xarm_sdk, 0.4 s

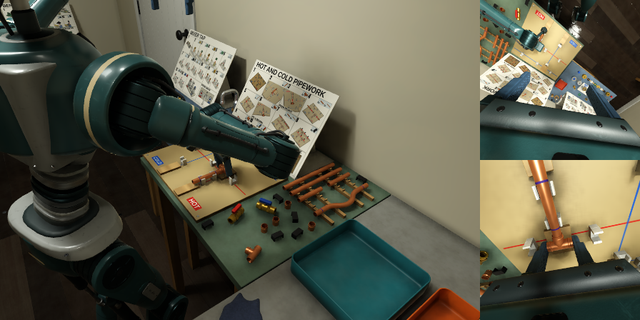R 411 -161 38, 16 -7 -98, 39 92 0, 46. L 417 1 511, 0 0 -100, 0 100 0, 110. Base. Camera -301 -658 683, 70 43 -58, 53 -85 1
right.set_servo_cartesian([411.2, -161.0, 37.5, 179.9, 10.1, 156.8])
right.set_gripper_position(354)
left.set_servo_cartesian([416.5, 1.5, 510.8, -180.0, 0.0, -180.0])
left.set_gripper_position(850)
base.move(0.0, 0.0, 0.0)

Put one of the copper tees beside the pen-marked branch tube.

right.set_servo_cartesian([406.9, -159.6, 37.5, 179.9, 10.0, 156.9])
right.set_gripper_position(277)
left.set_servo_cartesian([416.5, 1.3, 510.8, -180.0, 0.0, -180.0])
